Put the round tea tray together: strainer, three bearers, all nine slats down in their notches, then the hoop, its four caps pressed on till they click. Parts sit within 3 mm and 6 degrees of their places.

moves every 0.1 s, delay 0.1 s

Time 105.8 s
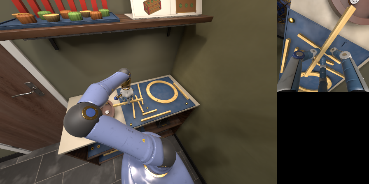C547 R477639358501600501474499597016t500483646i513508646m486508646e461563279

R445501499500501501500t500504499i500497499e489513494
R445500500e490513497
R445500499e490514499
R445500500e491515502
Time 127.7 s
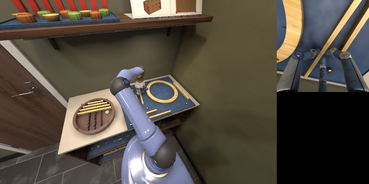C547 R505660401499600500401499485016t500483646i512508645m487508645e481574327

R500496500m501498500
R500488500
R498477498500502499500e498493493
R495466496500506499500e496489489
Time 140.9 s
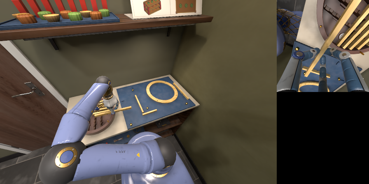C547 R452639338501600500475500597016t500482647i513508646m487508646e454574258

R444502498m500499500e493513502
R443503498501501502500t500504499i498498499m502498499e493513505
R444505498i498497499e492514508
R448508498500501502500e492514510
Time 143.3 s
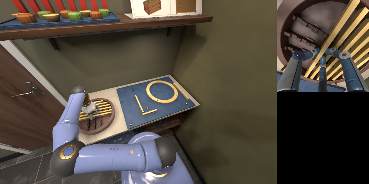C547 R418656338499600501477499597017t500482647i513508646m486508646e447589262

Rt500502499i500499500
Rm500499500
Rt500502499
Rt500503499i499498499m501498499
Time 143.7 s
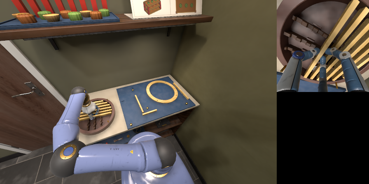C547 R418656338499600501477499597017t500482647i513508647m487508646e447589262

hold
hold
Rt500503499
Ri499497499m501497499
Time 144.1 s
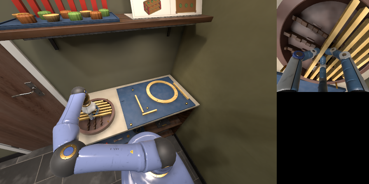C547 R418656338499600501477499597016t500482646i513507646m487507646e447589262

Rt500504498
hold
hold
hold
Rt500502500i499499500m501499500
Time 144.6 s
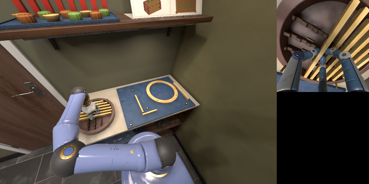C547 R418656338499600501477499597015t500483646i513507646m487507646e447589262

Rt500500501i499500500m501500500
Rt500499500i501500500m499500500
Rt500498500i502500500m498501500
Rt500497500i503501500m497501500
Rt500497500i503501500m497501500
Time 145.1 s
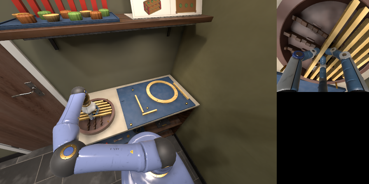C547 R418656338499600501477499597018t500481646i514508646m486508646e447589262

Rt500497500m497501500
Rt500497500
R501496500500501500500m498502500
R502487501t500498500
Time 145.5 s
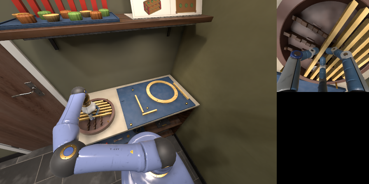C547 R418656338499600501477499597023t500478646i516509646m483509646e447589262

R513481505500503500500t500501500i502501500m498501500
R530482512500507500500i502502500e503490504
R544487517499510500500m499500500e503491506
R550491520499511499500m500501501e503491510
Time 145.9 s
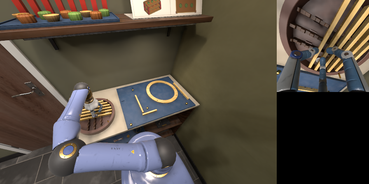C547 R429649342499600501485499599026t500479646i518510646m482510646e449585263

R553495521500512499500m500501501e502492512
R553498520500512499500i501500500e501495514
R554499520500512499500e501496518
R554500521500512498500e502496522
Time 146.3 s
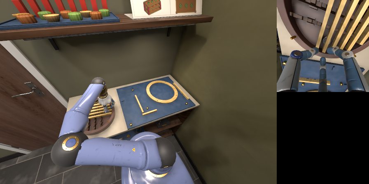C547 R451648350499600501502499600026t500479646i518511646m482511647e450582269

R555501521500513498500e502497525
R554500520501513499500e503497527
R555500521501512499500e504498530
R554500521500512499500e506498533
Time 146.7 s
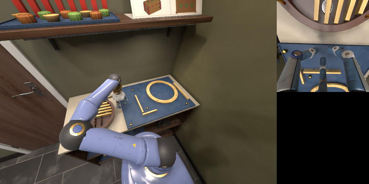C547 R473648359500600501520499598027t500479646i519511646m482511647e451580280

R553500521500512499500e508499536
R555500521500512499500e510498537
R554499520501512498500e512499538
R554499521501512498500e515500540
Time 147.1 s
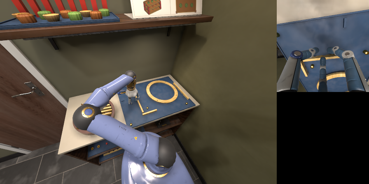C547 R496648367501600501537499593027t500479646i519511646m482511647e456579296

R553500521501512499500e518502541
R553500521501512499500e521503542
R553499521501512499500e524502541
R553499520501511499500e527502540
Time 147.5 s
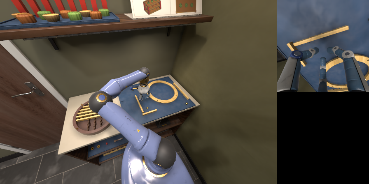C547 R518648376502600501552498585027t500479646i519511646m482511647e465580314

R554499520501512499500e530504539
R554499519501512499500e532505537
R554500520501512499500e535506536
R554500520501512499500e537507534
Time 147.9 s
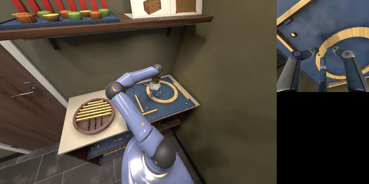C547 R541648384503600501566497575027t500479646i519511646m482511647e478581330

R553500520501512499500e540508532
R553500520501512499500e542508529
R553500520502512499500e544508526
R553499520502512500500e547509523
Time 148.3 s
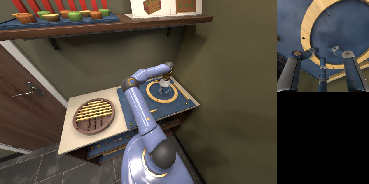C547 R563648392504600501578496562027t500479646i519511646m482511647e496585342

R552499520502511500500e549510520
R554500521502512499500e553511518
R553501521502512499500e554512514
R553502521502512499500e559514511
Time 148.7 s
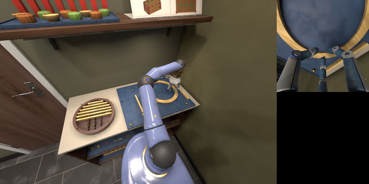C547 R585648400505600501588496548027t500479646i519511646m482511647e519590350

R552503521502512499500e562515506
R552504521502511499500e568517500
R542509517502509500500
R527516510502506500500
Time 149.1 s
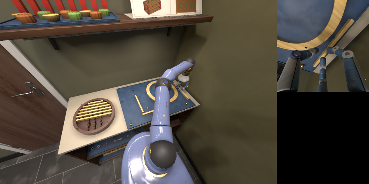C547 R606650408505600500594495534027t500479646i519511646m482511647e546597350

R511515506
R503509503
hold
hold
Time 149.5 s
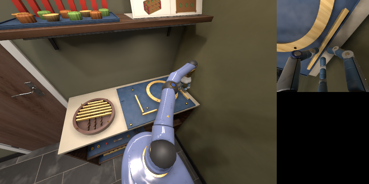C547 R609654409505600502595494531027t500479646i519511646m482511647e550599349

hold
hold
hold
R501507499
R501513499499500500500
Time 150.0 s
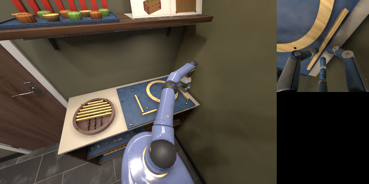C547 R609654409506600502595494531027t500479646i519511646m482511647e550600350

R501515499
R501512499
R500507500
R500503500
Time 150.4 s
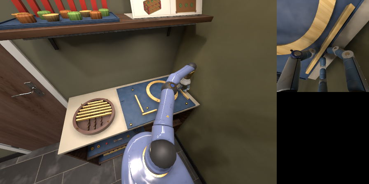C547 R609660409505600501595495532027t500479646i519511646m482511647e550602350

R500501500
hold
hold
Rt500502500i498499500m502498500
Rt500504500i496498500m504497500
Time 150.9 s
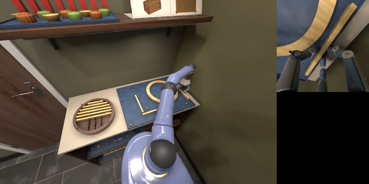C547 R609660409505600501595494532026t500479646i518510646m482511647e550602350

hold
Rt500501500i497499499m503498499
Rt500502499i496498498m504498498
Rt500503499m505497498
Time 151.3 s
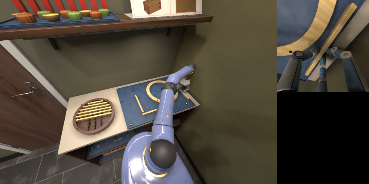C547 R609660409505600501595494532018t500482646i514509646m486508646e550602350

hold
Rm502498499
Rt500503499
Ri499498500
hold
R500498500
R500492500
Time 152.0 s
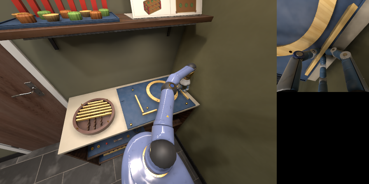C547 R609660409505600501595494532015t500483646i513508645m488508645e550602350

R499483499
R496470498500498500500
R489462495500495500500
R475462489500492500500m500498500e464478503
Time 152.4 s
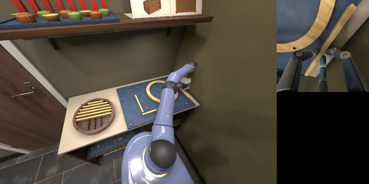C547 R608651408506600501594494533015t500483646i513508645m488508645e548596349

R461470484499490500500e445477502
R451480480499489500500e435478499
R448488477498488500500e436480494
R447493477498488500500e439485490
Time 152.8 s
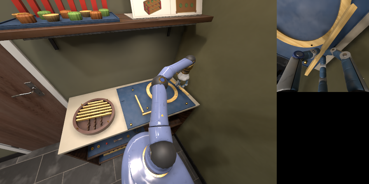C547 R592641402505600503588494546015t500483646i513508645m488508646e523587349

R445496478498488500500e442487486
R446498477498489500500e445488482
R447499477498489500500e449489479
R448500478498488501500e453491477
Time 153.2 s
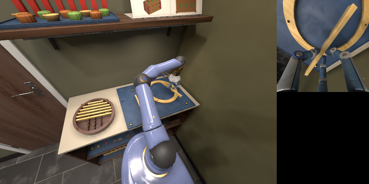C547 R570639392505600503579494561015t500483646i513508645m488508646e499581342

R447501478498488501500e455493474
R447501478498488500500e457493471
R446500478498488500500e458494467
R447500479498488500500t500504498i500497499m499498499e462495466
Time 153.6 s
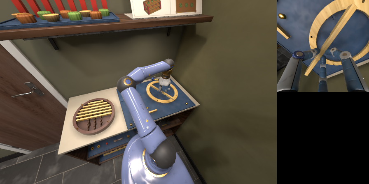C547 R548639384505600502568495573015t500483646i513508645m488508646e481578329

R447500479498489501500e464496464
R447499478499489501500e466496461
R447499478499488500500e469497459
R447499478499488500500e472499458
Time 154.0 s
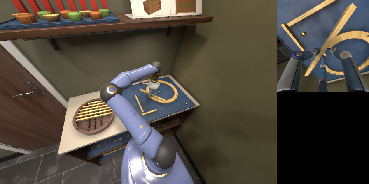C547 R526639375504600502555496583015t500483646i513508645m487508645e466576313

R447500478499488501500e476500458
R447500478499489501500e479501458
R447500478498489500500e482501458
R448499478499489500500e485502459
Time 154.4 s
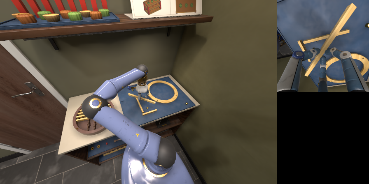C547 R504639366504600502540497592015t500483646i513508645m487508645e456577295

R448500478499488501500e488503459
R448500478499488501500e491503462
R448500478499488501500e493504463
R448500479499488501500e494504465
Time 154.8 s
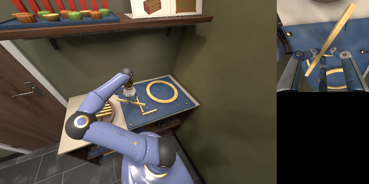C547 R482639357503600502524497597015t500483646i513508645m487508645e452578278

R448500479499488501500e496504468
R448500479499489501500e498503471
R448500478499489501500e499504473
R447500477499488501500e500505475
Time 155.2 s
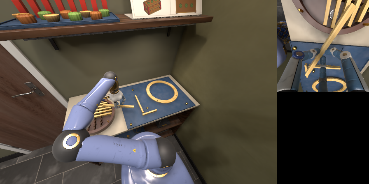C547 R461639348503600501508498600015t500483646i513507645m487508645e450581265

R447501477500488501500e500505478
R447501478500488501500e500505482
R448501479499489501500e500505487
R449504479499489501500e499506491
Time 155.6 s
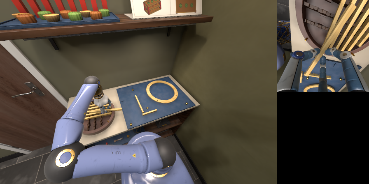C547 R438640339503600502490499600015t500483646i513507645m487508645e450583257

R453507481499489502500e498507493
R467512487500492502500
R481516493500496501500
R492512498
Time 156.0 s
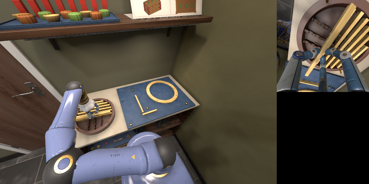C547 R422644332502600501477499597015t500483646i513507645m487508645e449587255

R498505500
hold
hold
hold
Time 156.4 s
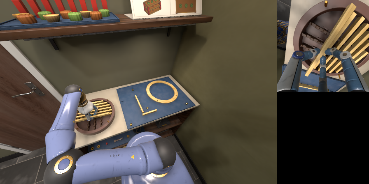C547 R420646331501600501477499597015t500483646i513507645m487508645e449587255

R501507500499500502500
R501515500499500503500
R501519500499500503500
R501519500e498508499
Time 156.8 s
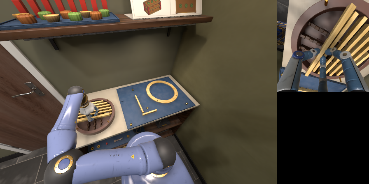C547 R421651331498600500477500597015t500483646i513507645m487508645e449588255

R500516500500500501500e497510499
R500512500
R500507500
R501505500
